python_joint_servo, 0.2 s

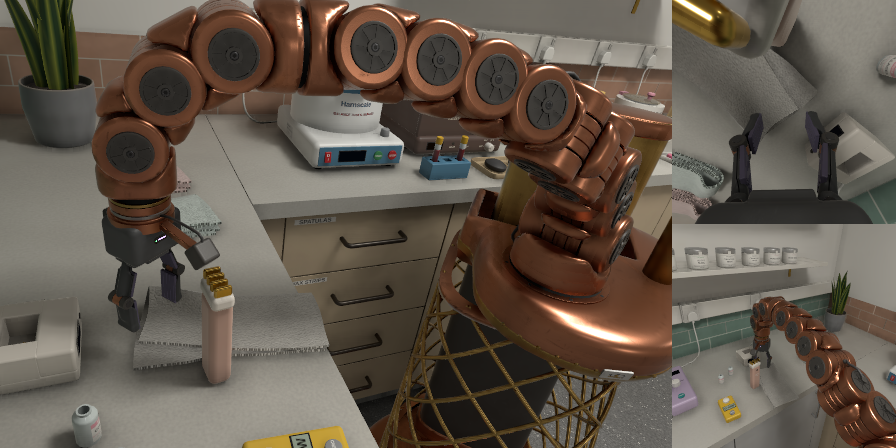R joints 23 20 17 7 -17 30 -135, 492 -493 57, -2 0 -100, 99 -12 -2, 55. Torso joints 584. Camera 862 -147 472, -83 -27 -49, -38 92 13
arm.servo_j([0.401, 0.349, 0.290, 0.121, -0.293, 0.518, -2.363])
arm.gripper.move(0.055)
torso.move(0.584)

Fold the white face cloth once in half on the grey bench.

arm.servo_j([0.391, 0.351, 0.300, 0.124, -0.298, 0.510, -2.312])
